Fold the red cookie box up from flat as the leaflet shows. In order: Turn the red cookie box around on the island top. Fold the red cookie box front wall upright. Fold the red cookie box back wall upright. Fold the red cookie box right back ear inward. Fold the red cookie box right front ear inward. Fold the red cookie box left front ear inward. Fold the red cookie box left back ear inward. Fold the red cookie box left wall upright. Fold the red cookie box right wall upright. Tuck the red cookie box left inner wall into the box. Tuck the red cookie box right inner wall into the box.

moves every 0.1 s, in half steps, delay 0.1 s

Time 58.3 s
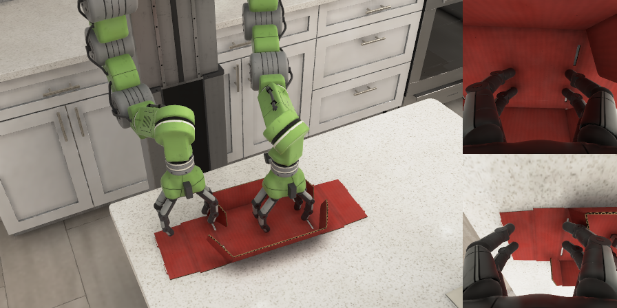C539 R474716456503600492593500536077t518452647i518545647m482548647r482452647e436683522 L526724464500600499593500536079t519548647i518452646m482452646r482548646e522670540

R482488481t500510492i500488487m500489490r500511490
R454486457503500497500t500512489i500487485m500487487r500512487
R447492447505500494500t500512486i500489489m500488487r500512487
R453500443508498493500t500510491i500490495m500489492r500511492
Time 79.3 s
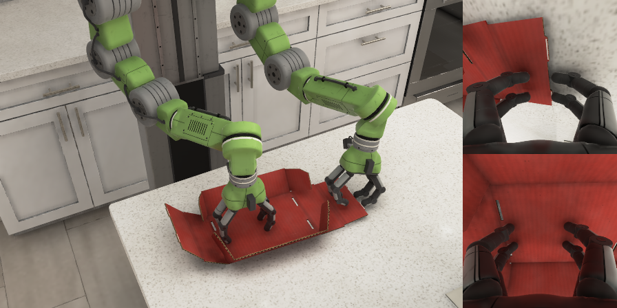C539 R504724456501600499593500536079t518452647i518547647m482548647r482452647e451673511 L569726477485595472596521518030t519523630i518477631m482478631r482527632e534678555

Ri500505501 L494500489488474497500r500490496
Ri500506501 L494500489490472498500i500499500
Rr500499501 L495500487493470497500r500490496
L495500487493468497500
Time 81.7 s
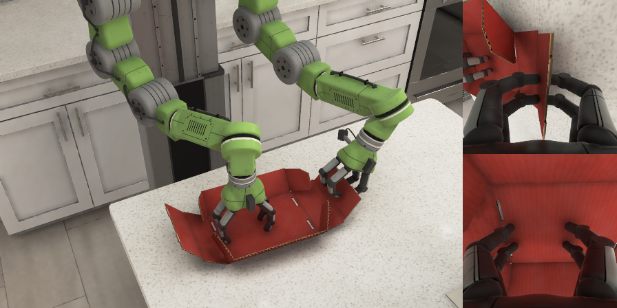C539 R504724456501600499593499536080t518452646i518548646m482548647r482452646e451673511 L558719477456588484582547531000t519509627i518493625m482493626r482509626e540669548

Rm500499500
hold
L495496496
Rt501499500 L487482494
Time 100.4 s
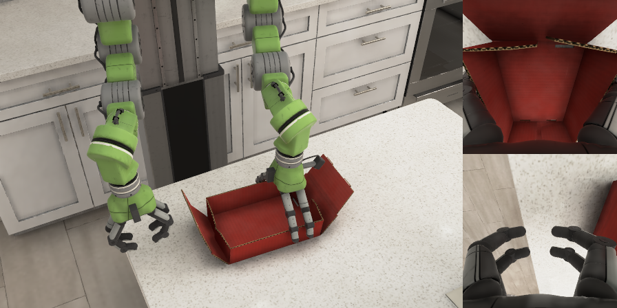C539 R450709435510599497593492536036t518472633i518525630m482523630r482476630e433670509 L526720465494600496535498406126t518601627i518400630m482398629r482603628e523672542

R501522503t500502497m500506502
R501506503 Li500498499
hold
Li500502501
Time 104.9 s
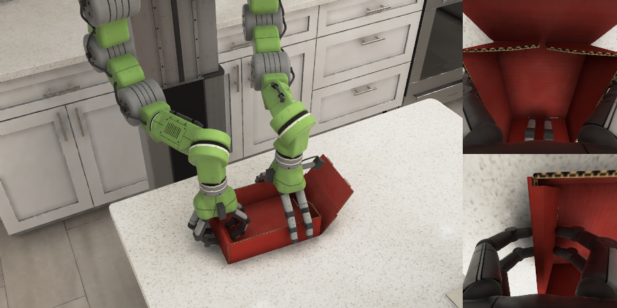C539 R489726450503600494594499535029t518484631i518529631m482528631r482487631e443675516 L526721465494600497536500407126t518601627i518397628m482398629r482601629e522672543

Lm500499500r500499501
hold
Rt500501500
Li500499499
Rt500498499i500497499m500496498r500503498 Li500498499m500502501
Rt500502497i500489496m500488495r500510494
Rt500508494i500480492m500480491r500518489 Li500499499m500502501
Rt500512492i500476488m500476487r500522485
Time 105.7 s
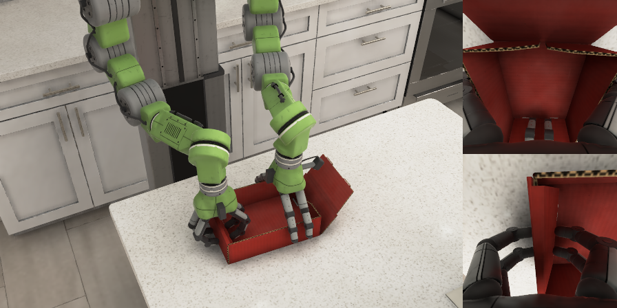C539 R489726450503600494594499535027t518485630i518528630m482527630r482488630e443675516 L526721465494600497536500407126t518601627i518396627m482398629r482603628e522672543

Rt500510494m500478488 Lm500501500
Rt500507496i500486493m500484493 Lr500497502
R504494502t500507498i500490497m500488496r500519488
Lm500498498
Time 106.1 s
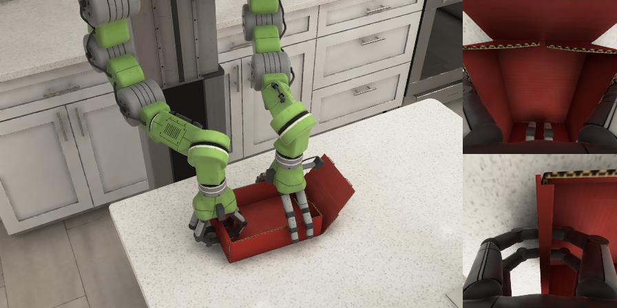C539 R488726450503600494594499535006t518493625i518515625m482515625r482493627e443675516 L526721466494600497536500407126t518601627i518398629m482400630r482603628e522672543

Rr500520486 Lm500497497
Rt501507496i500489495 Lm500496497
Rt500503498i500494497m500493497r500512492 Lm500495496r500500501
Rt500500499i500499499m500499499r500501499 Lr500501500
Rt500499500i500501500m500501500r500499500 Lm500496497
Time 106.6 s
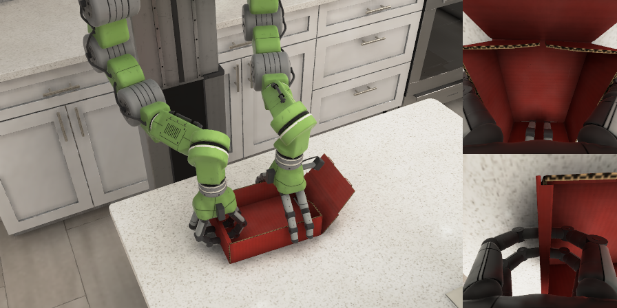C539 R488726450503600494594500535005t518494627i518515627m482515627r482494629e443675516 L526721466494600497536500407126t518601627i518398629m482399629r482603628e523672543

Rt500498500i500502500m500502500r500498500 Lm500498498r500497502
Rt500498500i500502500m500502500r500498500 Lm500500499r500496503
Rt500497500i500502500m500502500r500498499 Lr500495503
Rt500489501i500509501m500509501r500488499 Li500499499m500499499r500497502
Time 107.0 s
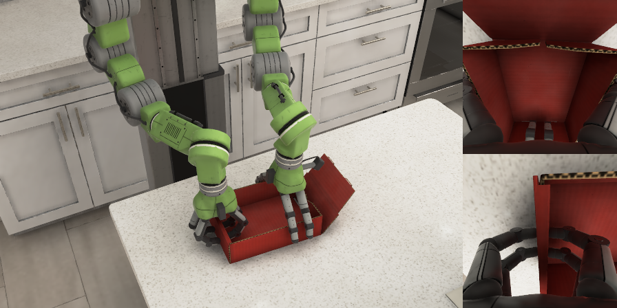C539 R489726450503600494594499535010t518491628i518517627m482517627r482491630e443675516 L526721466494600497536500407126t518601627i518398629m482400630r482602628e522672543

Rt500483502i500512502m500512502r500480499
Rt500486502i500510502m500510502r500483500 Lm500496497
Rt500493502i500504502m500504502r500491501 Lm500496497r500501500
Ri500500501m500500501r500498501 Lm500498498
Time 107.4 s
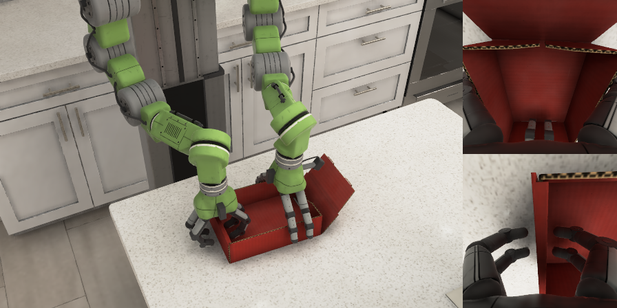C539 R489726450503600494594499535037t518475630i518528629m482528629r482474629e443675516 L526721465494600497536500407126t518601627i518398629m482399629r482600630e522672543

Ri500498501m500498501r500501501 Li500498499m500499500r500501500
R499486502
R503456503 Lr500497502
R501432503502500501500 Lm500502501r500496503
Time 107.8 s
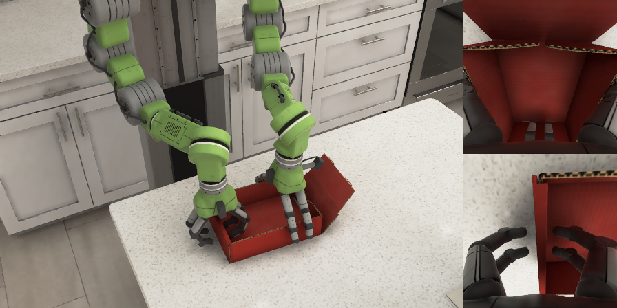C539 R489725450503600494594499535036t518474631i518526630m482527630r482474630e443675516 L526721466494600497536500407126t518601627i518395626m482396628r482605627e522672543

R496426498505500502500 Li500503502r500496503
R485442493507500503500 Li500504503m500503501r500497502
R472470489505500502500 Li500504503
R471498491504500502500 Li500503502
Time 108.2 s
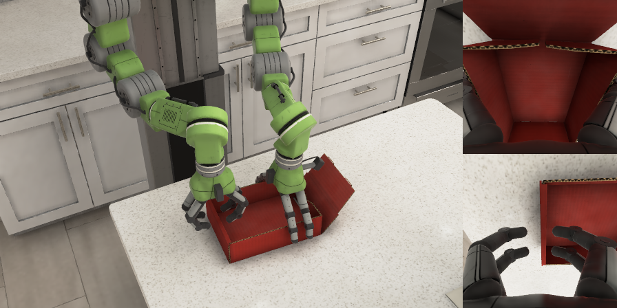C539 R487710449502600497594499535036t518474631i518526630m482526630r482474630e444667513 L526721466494600497536500407126t518601627i518397628m482400630r482601629e522672543

R482514496 L498506505
R496522500502500501500 L498492504m500496497r500500501
R500520500 L503464499m500495496r500501500
R499518502e500516500 L506434496i500499499
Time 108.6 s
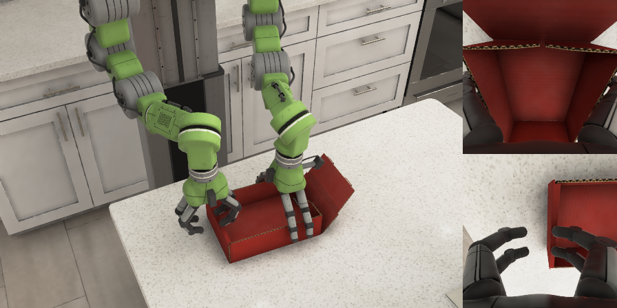C539 R484712448501600499594499535035t518474631i518525630m482526630r482474630e443668512 L526720466494600498536500407126t518601627i518400630m482402631r482601629e522671543

Re501518498 L510414498i500498498m500497498r500501499
Ri500502503 L510424502
Ri500503504m500502503 L505460502m500499499
Li500497498
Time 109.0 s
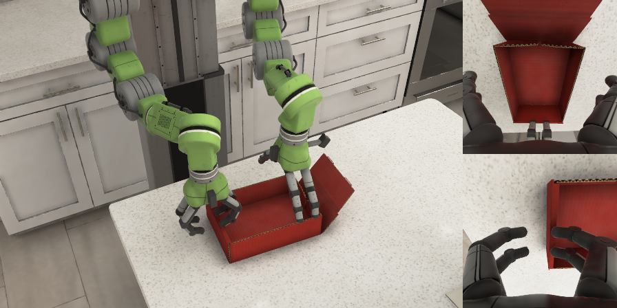C539 R484713448502600499594498535034t518475631i518524628m482525629r482474630e443669512 L528703466494600497536500407126t518601627i518401630m482397628r482602629e523662541

Rt500499500i500504505m500503504
Ri500504505
Ri500504505m500503504
Ri500504505
Ri500505505m500504504 L496498500
Ri500505505
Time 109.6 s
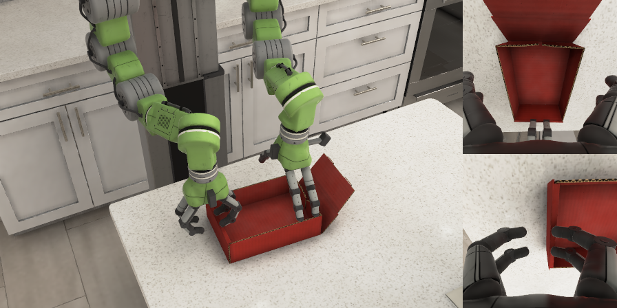C539 R484713448502600499594498535035t518474631i518525629m482525630r482474630e443669512 L528703466494600498536500407126t518601627i518397628m482399630r482602629e523662540

Ri500505506
Ri500506506m500504504
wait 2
Rm500505503 Lt500497503i500504503m500502502r500497503
Ri500506505 Lt500489510i500512509m500510508r500488509
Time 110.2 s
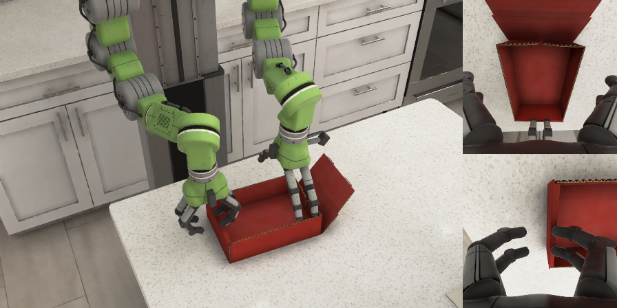C539 R484712448503600499594498535035t518474631i518525630m482525631r482474630e443669512 L528703466494600498535500407126t518601627i518397628m482399630r482602629e523662540

Ri500507505 Lt500479516i500521515m500520514r500479515
Lt500476516i500524515m500524515r500475515
Li500519510m500519510
Li500511505m500511505r500489505
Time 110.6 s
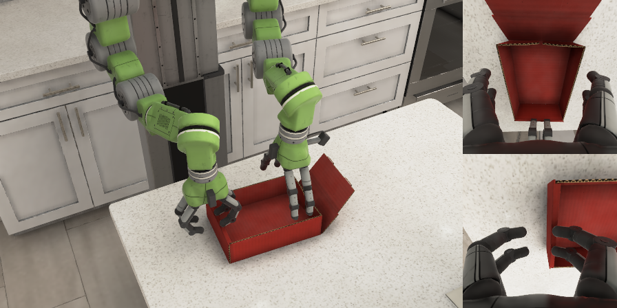C539 R484712448503600499594498535036t518474631i518526630m482526631r482474630e443669512 L528703466494600498536500407126t518579644i518419643m482419643r482581644e523662540

hold
Ri500507506
L501498498500498500500t500498500i500504500m500504500r500497500
L506482496500486500500t500492500i500509500m500509500r500492500
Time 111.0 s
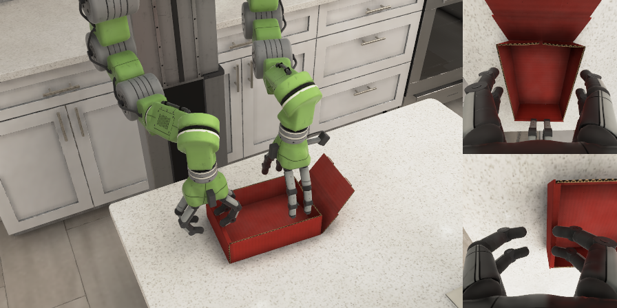C539 R484712448503600499594498535036t518474631i518526630m482526631r482474630e443669512 L528703466494600498536500407126t518574646i518426646m482426646r482574646e523662540

L511462494499474502500t500489500i500513500m500513500r500488500
L520452494501466503500t500489500i500513500m500512500r500488500
L528454495502462501500t500492500i500513500m500512500r500489500
L538464498502462501500t500494500i500513500m500512500r500489500
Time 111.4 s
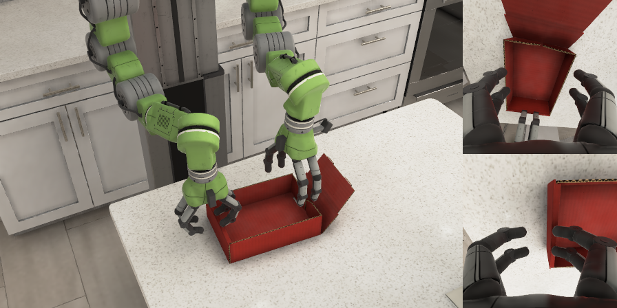C539 R484712448503600499594498535037t518474631i518526630m482526631r482474630e443669512 L530696465493600497551501414108t518563647i518439646m482439646r482562647e524657539

L547478504501464503500t500495500i500513500m500513500r500488500e517488497
L552488506501464503500t500494500i500513497m500513498r500488500e519500502
L556494508502462501500t500493500i500513492m500513493r500488496e519502502
Rm500503503 L555498510502462501500t500491500i500513486m500513487r500488491
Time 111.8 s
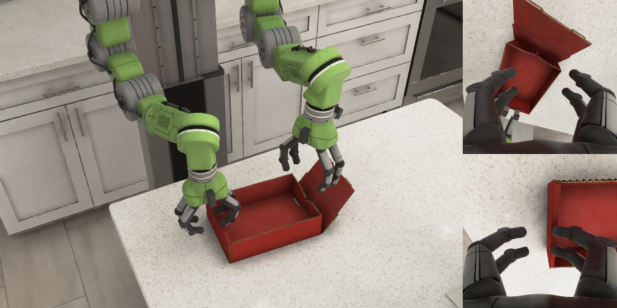C539 R484712448503600499594498535037t518474631i518526630m482526631r482474630e443669512 L541690466493600495575502434082t518554647i518456645m482455645r482547647e528653539

L554500512502462501500t500491499i500511487m500512486r500487485
L554502512502462501500t500490496i500510492m500510491r500489488
Re500506504 L554502512500464500500t500490492i500503497m500503496r500490492e519508502
L553504513500464500500t500490488i500503499m500503499r500497497e517510506
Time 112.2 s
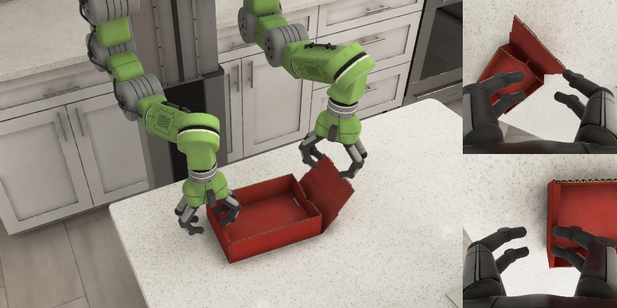C539 R484712448503600499594498535036t518474631i518526630m482526631r482474630e443669512 L553690468493600494591504459055t518542644i518471631m482470631r482531632e532652540

L553508518502462501500t500489488i500503500m500503500r500497499e516504509
L549510522501462503500t500490492i500503500m500503500r500498500e513504515
Ri500508506 L546514525501464503500t500493497i500502499m500502499r500498499e511508518
L542516528500462500500t500499502i500510496m500510496r500490496e509510519
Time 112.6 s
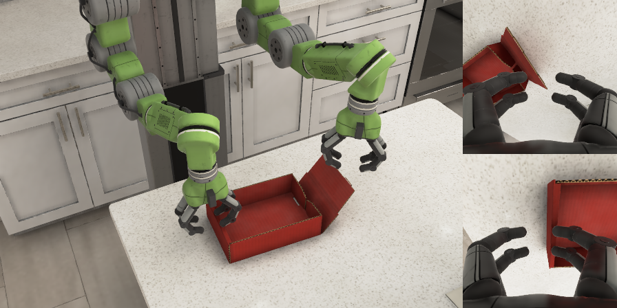C539 R484712448503600499594498535036t518474631i518526630m482526631r482474630e443669512 L563692472493600493598505482041t518530632i518473631m482473631r482528631e536654542

Re501508503 L541520530502462501500t500505501i500500499m500501500r500499500e506514520
L539524531502464501500t500499499i500498501
L537528530502464501500
Rm500503502 L533534528502462501500
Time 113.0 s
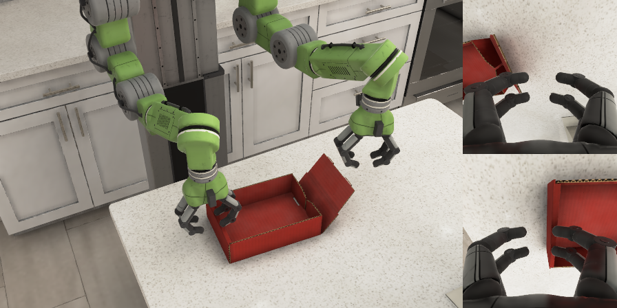C539 R484712448503600499594498535036t518474631i518526631m482526631r482474630e443669512 L574697479494600492599507514038t518529632i518475630m482476630r482525630e537656546

L528540526502464501500t500498499m500499500
L519564517500478500500
L506588507500492500500
L469566490498500505500
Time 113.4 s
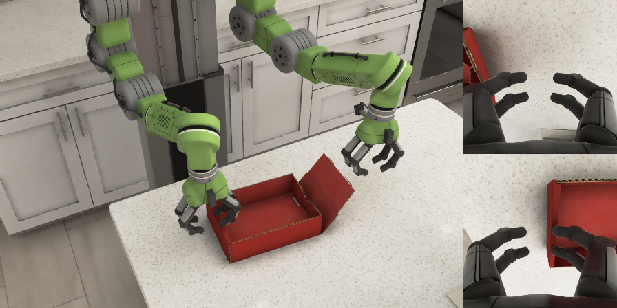C539 R484712448503600499594498535036t518474631i518526630m482526631r482474630e443669512 L579706484495600491594508534036t518526631i518474631m482474631r482526630e538661550

L431528473494502513500
Ri500509506 L415506465491502520500
L413502465489502528500
L417498469489502530500
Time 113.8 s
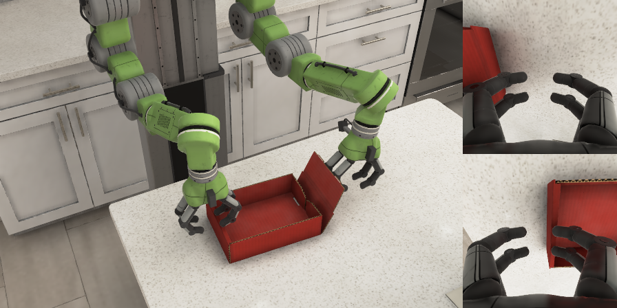C539 R484712448502600499594498535036t518474631i518526630m482526631r482474630e443669512 L565715479484598487592520534036t518526631i518474631m482474631r482526631e535665551

L424492470489504530500
L427486471489504530500
L433484474489502528500
Rm500503502 L438492476492502523500i500499500
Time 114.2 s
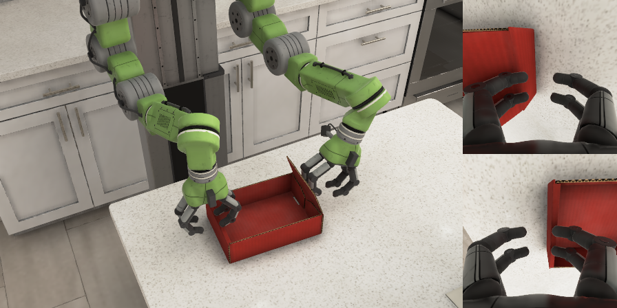C539 R484712448502600499594498535036t518474631i518525630m482526631r482474630e443669512 L548713473463591480586542529034t518526631i518476630m482475630r482526631e533664551

L446502478
Ri500510505 L459514484502500496500i500496502
L474524490506498483500i500494503m500498501
L485532495511498472500i500493504
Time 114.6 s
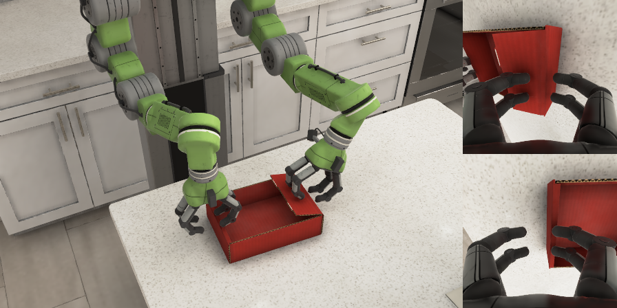C539 R484712448502600499594498535036t518474631i518526630m482526631r482474630e443669511 L538713469459589479584546528032t518526631i518478628m482475630r482526631e531665551

L493538497513496466500i500494504
L500542500512496464500i500496503
L505540502512498464500
Rm500502501 L507534503514498465500i500500501
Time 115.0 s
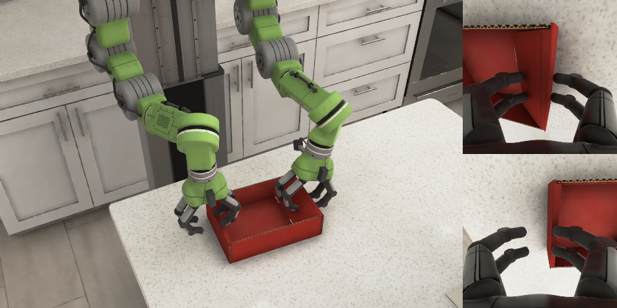C539 R484712448503600499594498535037t518474631i518527630m482527631r482474630e443669512 L537720468479597485591525533039t518526630i518471631m482474631r482526631e527667550

L508526502513498466500t500497500i500495501r500498500
L505514502508498477500t500495500i500497500r500495500
Rm500501502 L505506504502498490500m500501500
Ri500508506 L505502502r500495500
